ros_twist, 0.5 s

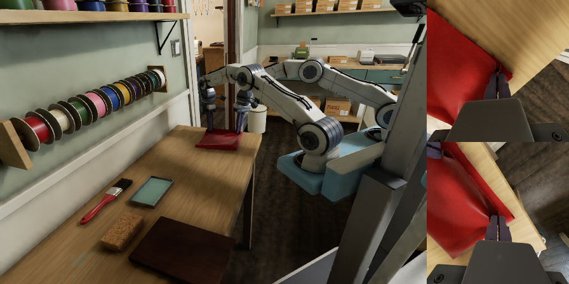R 761 187 31, -2 17 -98, 9 -98 -17, 2. L 855 307 32, 0 0 -100, 100 4 0, 2. Camera -152 741 537, 80 -36 -48, -43 -90 -4

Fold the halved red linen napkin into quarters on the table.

right_twist: {linear: {x: 0.001, y: -0.003, z: -0.005}, angular: {x: 0.00, y: 0.00, z: -0.01}}
right_gripper: {position: 0.000}
left_twist: {linear: {x: 0.003, y: -0.002, z: -0.005}, angular: {x: 0.01, y: -0.01, z: 0.01}}
left_gripper: {position: 0.000}
